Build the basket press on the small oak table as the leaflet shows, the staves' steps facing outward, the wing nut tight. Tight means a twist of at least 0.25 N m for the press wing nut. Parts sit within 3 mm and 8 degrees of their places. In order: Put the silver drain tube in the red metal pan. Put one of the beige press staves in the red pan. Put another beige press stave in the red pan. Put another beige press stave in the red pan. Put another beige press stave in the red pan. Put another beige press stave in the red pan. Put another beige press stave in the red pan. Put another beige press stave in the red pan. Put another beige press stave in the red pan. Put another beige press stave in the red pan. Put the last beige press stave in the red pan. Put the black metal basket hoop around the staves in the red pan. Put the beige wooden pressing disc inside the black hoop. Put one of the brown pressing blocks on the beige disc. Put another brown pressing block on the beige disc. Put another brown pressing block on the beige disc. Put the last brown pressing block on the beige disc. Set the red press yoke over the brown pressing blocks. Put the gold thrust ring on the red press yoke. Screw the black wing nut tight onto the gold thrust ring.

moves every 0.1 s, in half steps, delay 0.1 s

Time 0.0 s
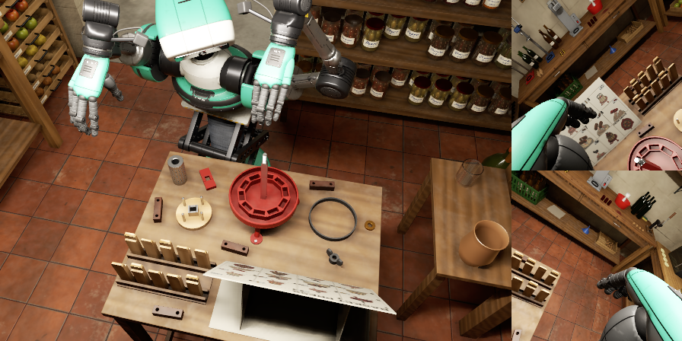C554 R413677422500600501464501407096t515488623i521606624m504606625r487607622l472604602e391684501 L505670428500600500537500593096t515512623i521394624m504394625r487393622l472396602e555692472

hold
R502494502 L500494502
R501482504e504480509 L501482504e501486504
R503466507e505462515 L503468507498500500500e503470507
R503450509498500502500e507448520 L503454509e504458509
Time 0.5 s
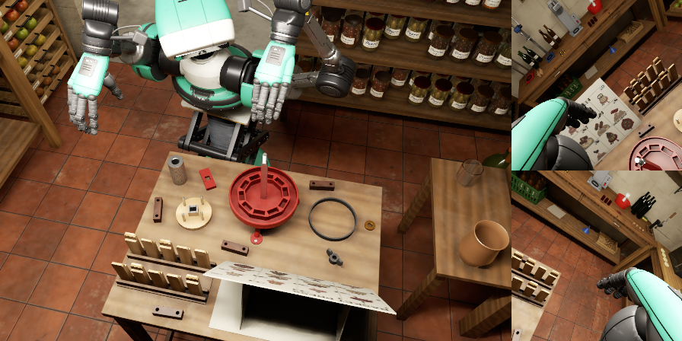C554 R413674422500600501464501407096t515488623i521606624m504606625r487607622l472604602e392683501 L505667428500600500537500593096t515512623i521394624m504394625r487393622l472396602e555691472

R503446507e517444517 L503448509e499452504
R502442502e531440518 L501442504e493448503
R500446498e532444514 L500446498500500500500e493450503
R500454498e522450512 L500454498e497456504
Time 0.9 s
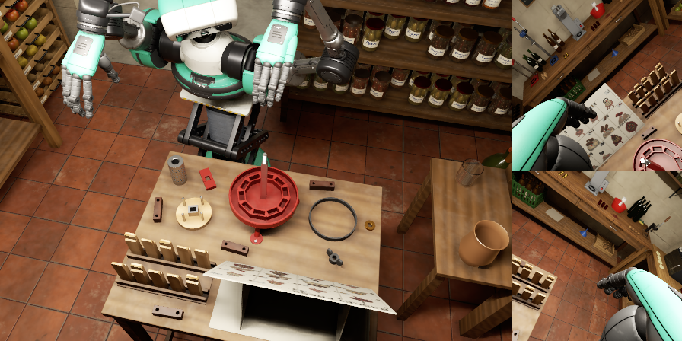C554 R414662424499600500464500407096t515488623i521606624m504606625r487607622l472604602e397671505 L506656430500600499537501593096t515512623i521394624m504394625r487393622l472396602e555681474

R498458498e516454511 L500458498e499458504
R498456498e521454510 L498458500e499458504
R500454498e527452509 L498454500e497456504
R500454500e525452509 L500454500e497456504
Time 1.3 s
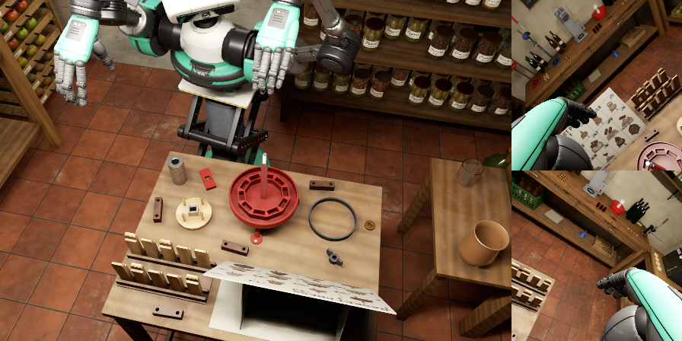C554 R414653424499600500464500407096t515488623i521606624m504606625r487607622l472604602e402661508 L506647429500600499537501593096t515512623i521394624m504394625r487393622l472396602e554671474

R500456498e529454507 L500456498e497456504
R499458496e535456506 L498458498e497458504
R499458496e550458505 L498458498e497456504
R498460498500500500500e546460506 L498460498e498458502
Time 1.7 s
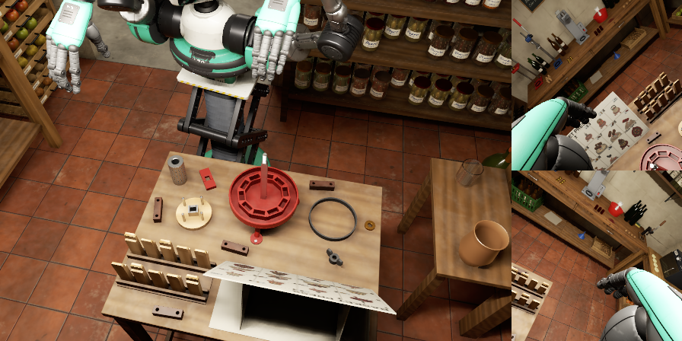C554 R414644423499600500464500407096t515488623i521606624m504606625r487607622l472604602e408651509 L506637429500600499537501593096t515512623i521394624m504394625r487393622l472396602e553662475

R501464496e528460505 L500462498e500460502
R499470496e497460504 L498470498e506464503
R496482497e491472503 L499480496e504476503
R496496497502500498500e508492499 L497494495502500500500e500490500
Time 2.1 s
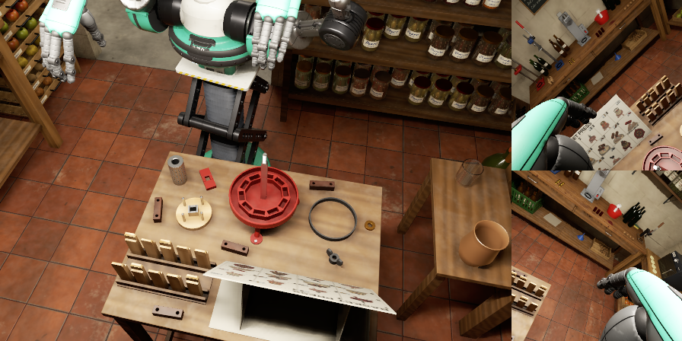C554 R414637423499600500464500407096t515488623i521606624m504606625r487607622l472604602e414642511 L506630428500600499537501593096t515512623i521394624m504394625r487393622l472396602e554653476

Re519504497
hold
hold
hold
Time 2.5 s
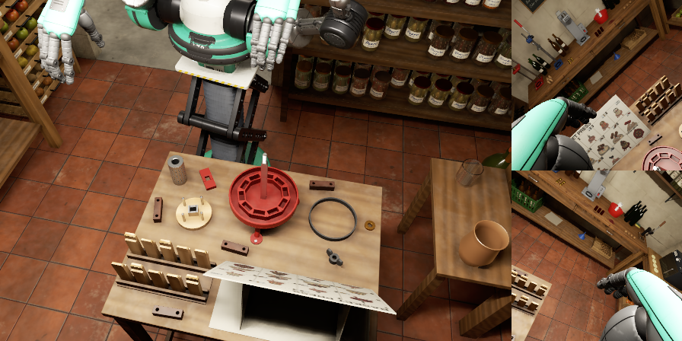C554 R413637422500600501464501407096t515488623i521606624m504606625r487607622l472604602e416641510 L505630427500600500537500593096t515512623i521394624m504394625r487393622l472396602e554652475

hold
B499505502
B497513505
B495521509
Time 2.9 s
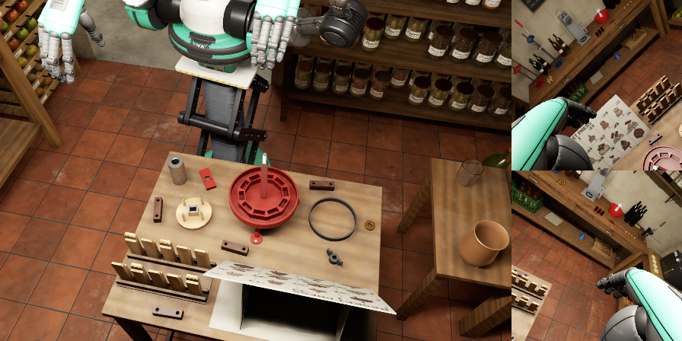C554 R414637422500600501464501407096t515488623i521606624m504606625r487607622l472604602e417641510 L506630428500600500537500593096t515512623i521394624m504394625r487393622l472396602e555652476

B494528513
B493536516
B491541518
B490544519
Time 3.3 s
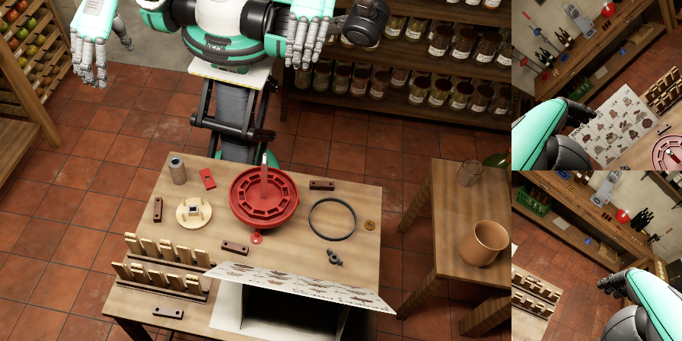C554 R433637418500600501468501405096t515488623i521606624m504606625r487607622l472604602e429641507 L524630427500600500533500594096t515512623i521394624m504394625r487393622l472396602e568652477

B490546520
B490547520
B490546520
B490543519
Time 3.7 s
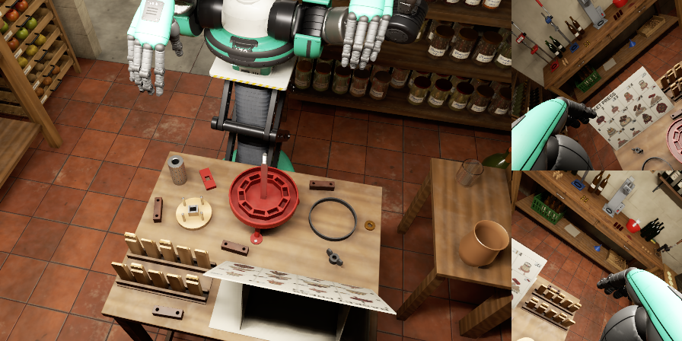C554 R460637414500600501473501404096t515488623i521606624m504606625r487607622l472604602e451641502 L551630428500600500528500596096t515512623i521394624m504394625r487393622l472396602e592652480

R498498502 B491539517
B493532514
B495525511
B497517507
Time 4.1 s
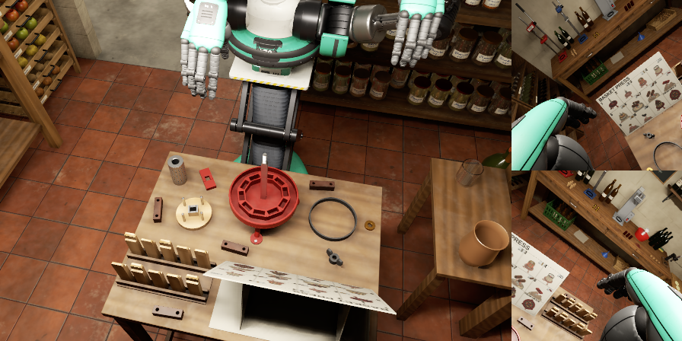C554 R483637411499600501478501402096t515488623i521606624m504606625r487607622l472604602e470641499 L574630430499600500523500597096t515512623i521394624m504394625r487393622l472396602e612652484

hold
B503502501
B511500500
B520500500
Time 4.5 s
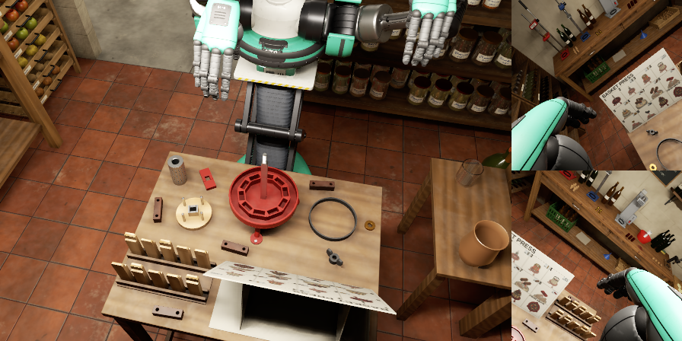C554 R486637411500600501479501402096t515488623i521606624m504606625r487607622l472604602e475641498 L577630430500600500522500597096t515512623i521394624m504394625r487393622l472396602e617652485

B528500500
L503504486 B532500500
B534500500
B532500500
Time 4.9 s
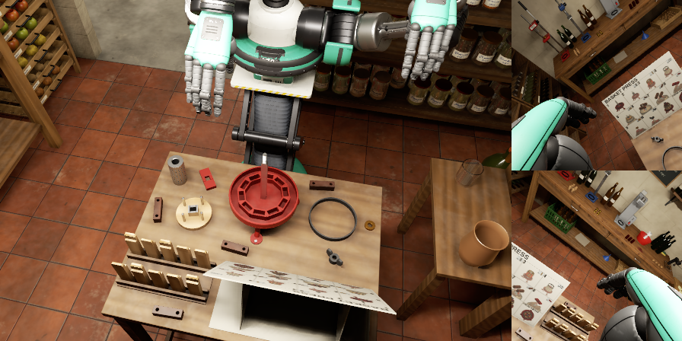C554 R484637398500600501479501402096t515488623i521606624m504606625r487607622l472604602e473641487 L574630418500600500522500597096t515512623i521394624m504394625r487393622l472396602e615652474

B528500500
B520499500
B511499500
hold
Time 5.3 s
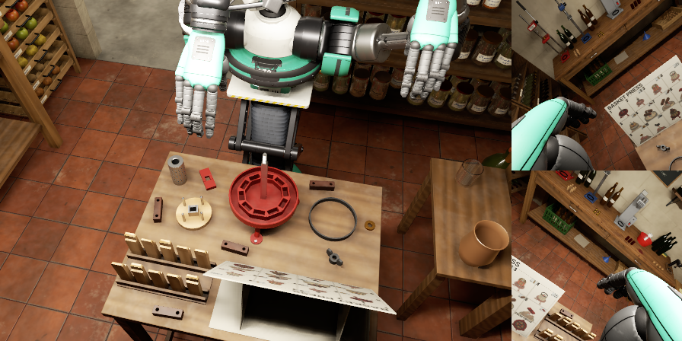C554 R481637388500600501479501402096t515488623i521606624m504606625r487607622l472604602e470641476 L571630407500600500522500597096t515512623i521394624m504394625r487393622l472396602e612652463

hold
hold
hold
hold
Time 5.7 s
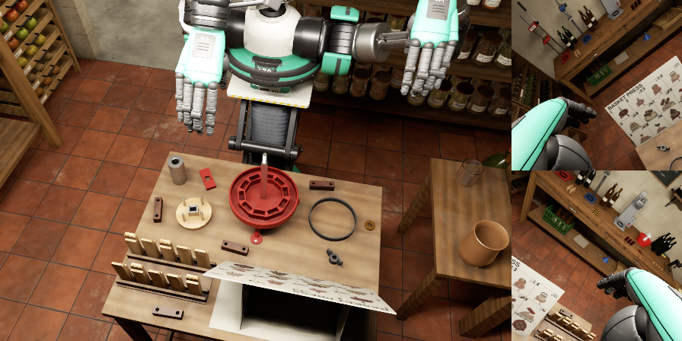C554 R481637389500600501479501402096t515488623i521606624m504606625r487607622l472604602e470641475 L572630408500600500522500597096t515512623i521394624m504394625r487393622l472396602e612652462

hold
hold
hold
hold
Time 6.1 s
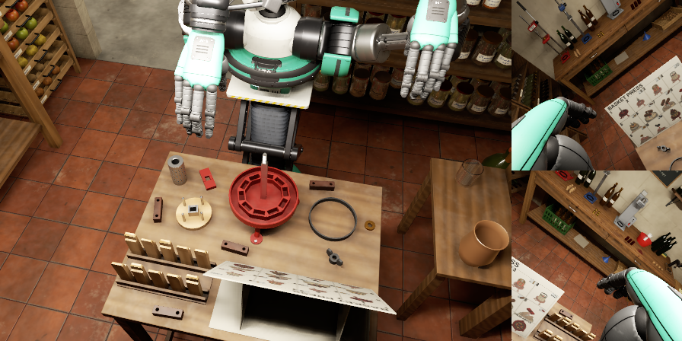C554 R481637388500600501479501402096t515488623i521606624m504606625r487607622l472604602e470641475 L571630407500600500522500597096t515512623i521394624m504394625r487393622l472396602e612652462

hold
hold
Lr500503501
Li501500500m501500500r500525500l501510505
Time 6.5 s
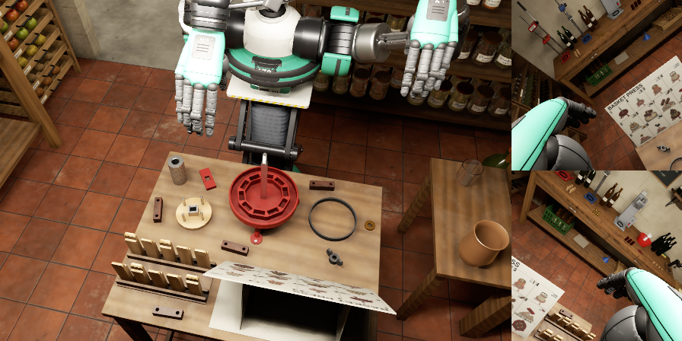C554 R481637388500600501479501402096t515488623i521606624m504606625r487607622l472604602e470641475 L571630408500600500522500597096t515512623i521394624m504394625r487393622l472396602e612652462

Li502500500m502500500r501555484l504540505
Lr502559458l507562484
Li502500500r502539446l506553457
Ll503525456
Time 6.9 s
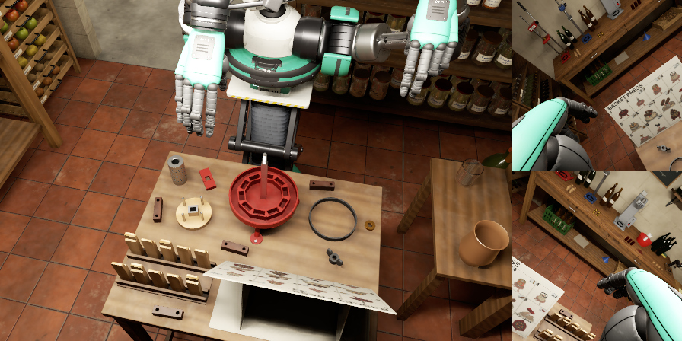C554 R481637388500600501479501402096t515488623i521606624m504606625r487607622l472604602e470641475 L572630408500600500522500597096t515512623i523394624m506394625r489455594l477449599e612652462

Ll500503472
Ll500500493
L496502501t500497501i500506501m500503500r500500499l501499496
L482514507502502502500t500491501i500508501m500505500e509506506
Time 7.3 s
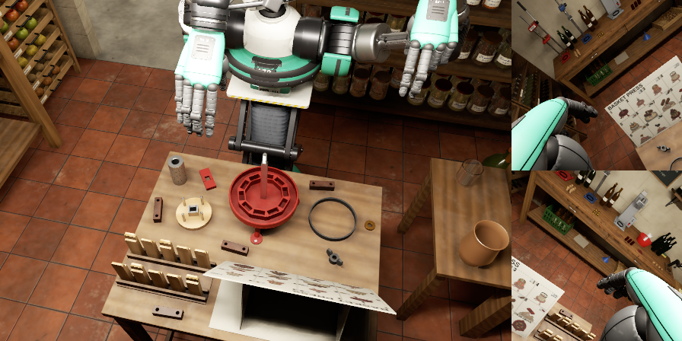C554 R481637388500600501479501402096t515488623i521606624m504606625r487607622l472604602e470641475 L571630408500600500522500597096t515512623i524395624m506394625r490460567l478462562e612652462

L463532514501504506500t500495501i500507501e519512509
L437552523501504508500t500495500i500504500m500505500l500500499e523524506
L417570530503506509500t500497500m500505500e518530499
L404578533504506509500t500498500i499500500m500501500e515530495
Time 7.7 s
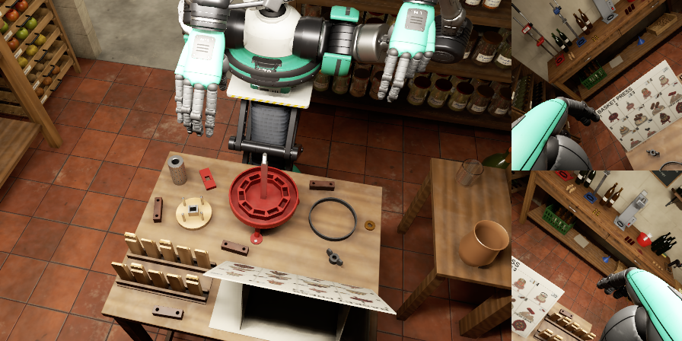C554 R481637388500600501479501402096t515488623i521606624m504606625r487607622l472604602e470641475 L562638411496600500525501597088t515505624i524404626m506400625r490460566l479461560e615655464

L402582533504506511500t500493501i500503500m500503500r500500499l500500499e511528494
L402582533504508511500t500499500i500499500l501500500e508524491
L402582535504508511500i501500500
L402582535504508513500i500498500
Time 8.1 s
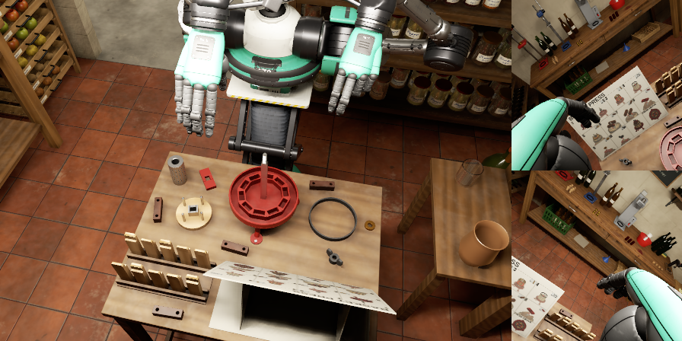C554 R481637388500600501479501402096t515488623i521606624m504606625r487607622l472604602e470641475 L541655418490599503530500595082t515501625i524405626m506403625r490460566l479461559e617660462

L402582535504508513500
L401580533504508513500t500501500
L401580533504508511500
L400582535506508511500
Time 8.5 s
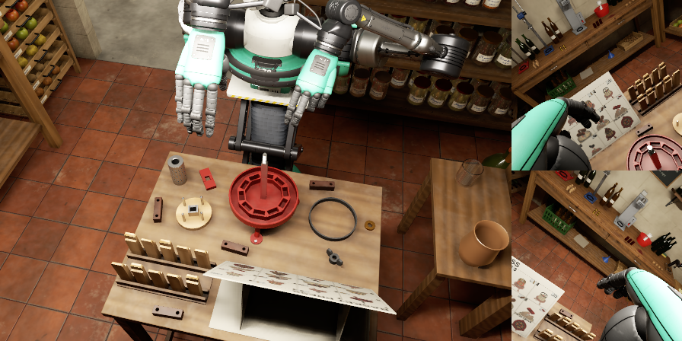C554 R481637388500600501479501402096t515488623i521606624m504606625r487607622l472604602e470641475 L521672425482598506535501594084t515502624i524403626m506404625r490460566l479461560e615664458

L400582535506508511500
L400580535504508513500
L402580533504508513500e448506462
L402582533504506513500
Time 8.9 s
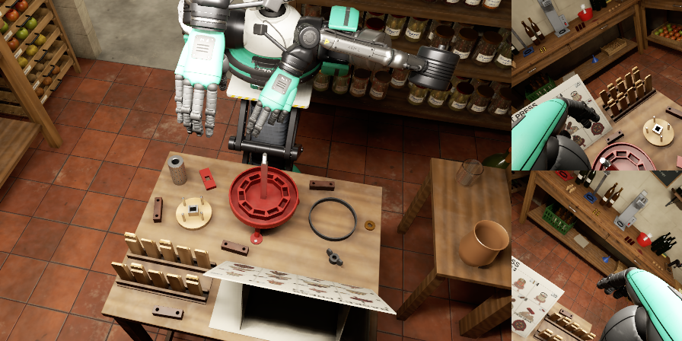C554 R481637388500600501479501402096t515488623i521606624m504606625r487607622l472604602e470641475 L500689432475596511540500592084t515503624i524403626m506404625r490460566l479461560e607666450

L402584533504506511500
L402584533504508511500
L403584531504508511500e422524461
L403586531504506511500e417528465
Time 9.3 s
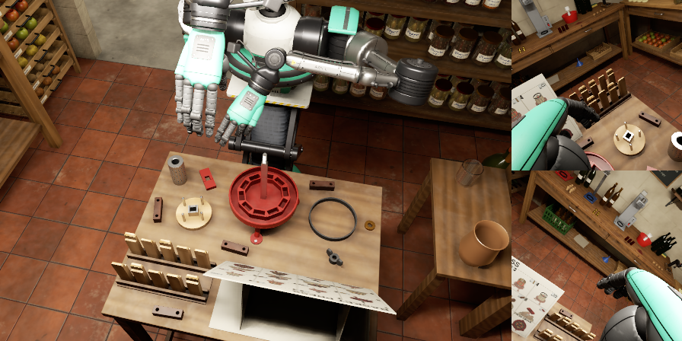C554 R481637388500600501479501402096t515488623i521606624m504606625r487607622l472604602e470641475 L480706439469594516545500589084t515503624i524403626m506404625r490460566l479461560e593668441

L405588531504506511500e412536470
L405588531504506511500e411544474
L405588529504506511500e410550480
L407590530504506511500e409556487
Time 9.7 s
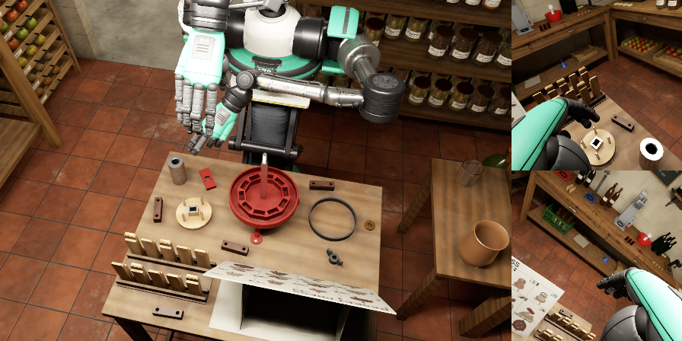C554 R481637388500600501479501402096t515488623i521606624m504606625r487607622l472604602e470641475 L460725446464591521549499587084t515503624i524403626m506404625r490460566l479461560e575675435

L409592528504506509500e414562494
L418594526503506509500e420568502
L431592522503504509500e434566506
L453576514501502506500
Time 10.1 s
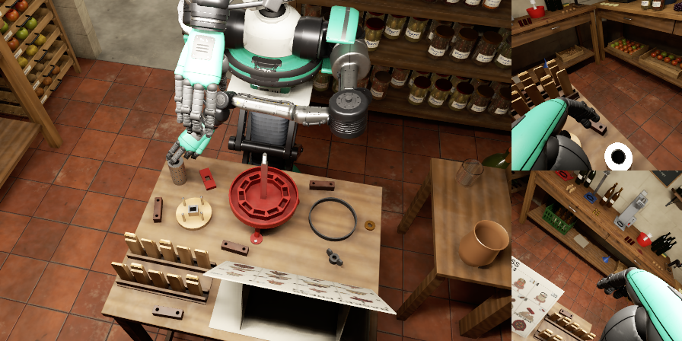C554 R481637388500600501479501402096t515488623i521606624m504606625r487607622l472604602e470641475 L442744452460588526553499585084t515503624i524403626m506404625r490460566l479461560e558687433

L475554506
L492528501500500502500
L498508500500500502500
L500500498
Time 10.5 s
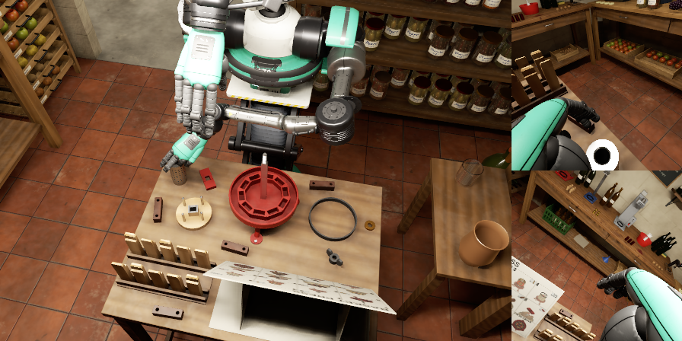C554 R481637388500600501479501402096t515488623i521606624m504606625r487607622l472604602e470641475 L437753454458587527554500584084t515503624i524403626m506404625r490460566l479461560e551696434

hold
hold
L500502500t500499500
L500518500t500494500i500506500m501506500
L500536498t500488500i500511500m501512500
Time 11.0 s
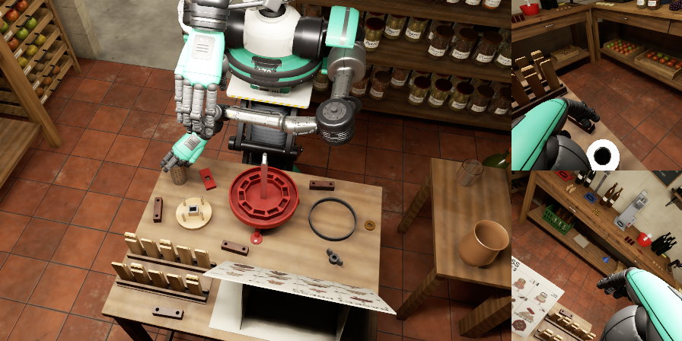C554 R481637388500600501479501402096t515488623i521606624m504606625r487607622l472604602e470641475 L437753453458587527554500584084t515502624i524403626m506404625r490460566l479461560e551696434

L500544498t500488500i500511500m500512500e497524504
L500540498500498502500t500489500i500511500m500512500e495520503
L500526500t500489500i500511500m500512500e498514502
Lt500490500i500511500m500510500
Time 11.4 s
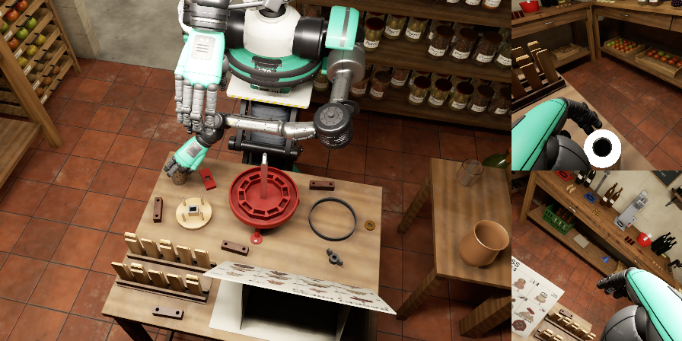C554 R481637388500600501479501402096t515488623i521606624m504606625r487607622l472604602e470641475 L437762453457586527554500584056t515488624i524417626m506419625r490460566l479461560e551700435

Lt500492500i500505500m500505500
Lt500502500i500501500m500501500
Lt500490498i499506499m500506498r500500499l500500499
Lt501478495i499512497m499512496r500500497l500500497
Lt502469492i499516497m499516495
Lt502471492r500500497l501500497
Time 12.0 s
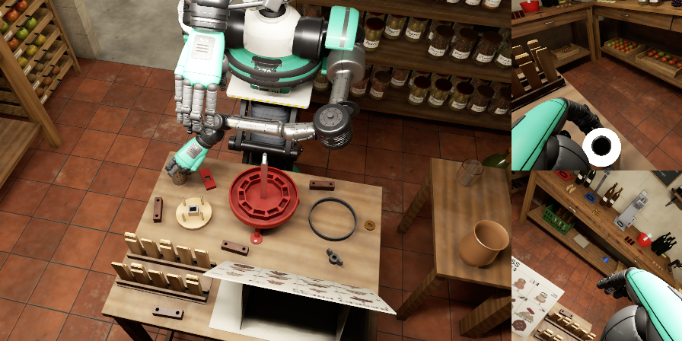C554 R481637388500600501479501402096t515488623i521606624m504606625r487607622l472604602e470641475 L437762453457586527553501585044t515483624i523424625m506425625r490460565l479461558e551701435

Lt503470492i499516497m500516496r500500497l501499498
Lt502472493i498515497m500515496l501499498
Lt502475494i498514497m500514496r500500497l500500498
Lt502478495i498512498m500512497l500500498
L502498500t501482496i499510498m500510497r500499497l500500498
L502490500500500498500t501483497i499509499m500510498l500499498
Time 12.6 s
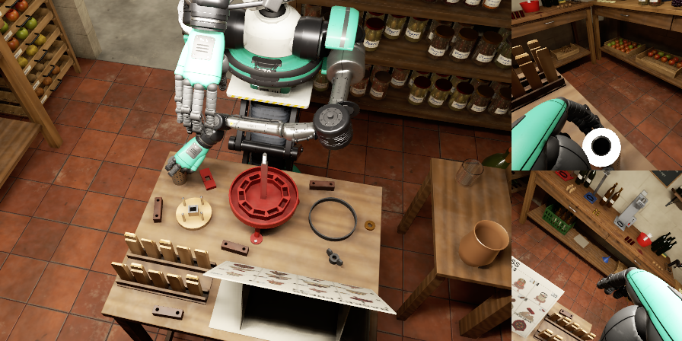C554 R481637388500600501479501402096t515488623i521606624m504606625r487607622l472604602e470641475 L437762453457586527553501585043t515483624i524425625m506425625r490460560l479460554e551701435

L504476501t501484497i499508499m499509498r500499498l500499498
L511452498r500499498
L524430490t502484498r500499499l500499499
L546408480e553440487
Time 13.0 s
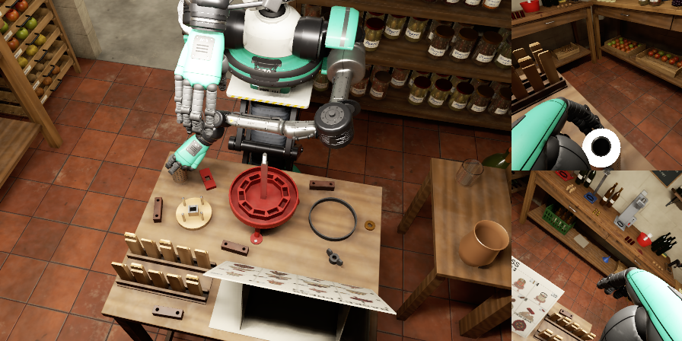C554 R481637388500600501479501402096t515488623i521606624m504606625r487607622l472604602e470641475 L438758453458587527553500585043t515483624i524425626m506425626r490459557l478459552e552699434

L564396473t502483497r500498499e573428489
L575392469e586428495
L577394467e593436505
L579396466e595440513
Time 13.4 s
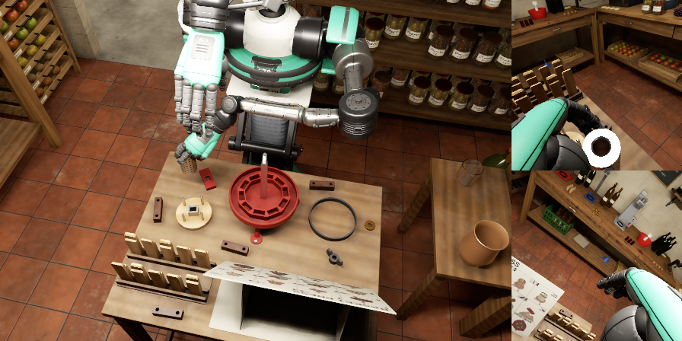C554 R481637388500600501479501402096t515488623i521606624m504606625r487607622l472604602e470641475 L450738448458587526553500585043t515483625i524425626m506426626r490457556l478458551e566686433

L582398464e598448522
L584400464e598456530
L584400464e595466536
L586400463e590474541
